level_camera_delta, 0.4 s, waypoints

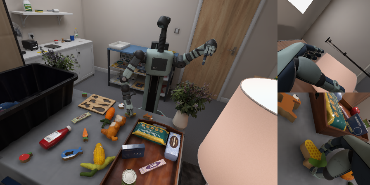R -3 724 885, 1 100 0, 38 0 -93, 36, tips 13 14 104, 20 59 105, 5 65 105, -9 34 55. L 408 220 813, -34 66 -67, 29 75 59, 81, tips 13 10 103, 18 -89 104, 3 -89 105, -11 -90 102. Base. Camera 758, 5 51 86, 100 -9 0

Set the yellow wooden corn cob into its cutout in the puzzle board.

R468452556500519501484t501508499i499497499m500496499r500500496 L501499501
